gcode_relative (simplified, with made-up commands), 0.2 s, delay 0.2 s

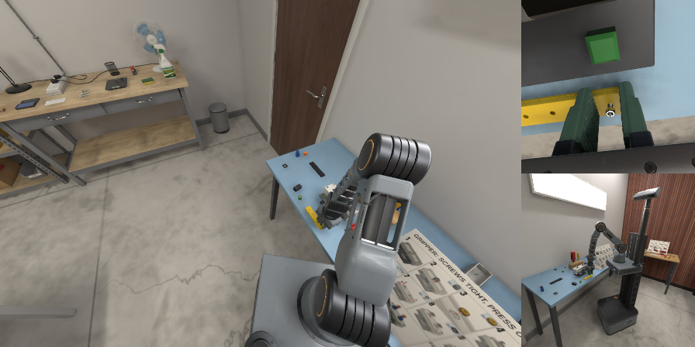R 391 -57 848, 0 0 -100, -83 -56 0, 23. Base. Camera 16 178 1617, 63 10 -77, 16 -99 0

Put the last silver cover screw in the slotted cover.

G91 G1 X0.0 Y0.0 Z0.0 A0.0 B0.0 C0.0 S0.0
